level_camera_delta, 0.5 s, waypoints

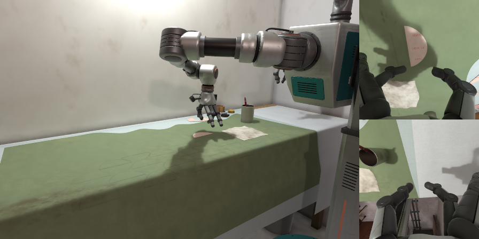R 588 145 1478, 0 100 0, 85 0 53, 23, tips 0 -22 145, 23 103 129, 0 19 147, -23 103 129. L 126 318 1193, -4 100 2, -44 -3 90, 49, tips 0 35 130, 23 -102 129, 0 -33 132, -23 -102 130. Base. Camera 382, 0 25 97, 100 -1 0

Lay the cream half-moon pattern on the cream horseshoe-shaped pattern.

R500500500t500501499i500500500m500500500r500500500 L492508492498494495501i500500500m500500500r500500500 B500500500
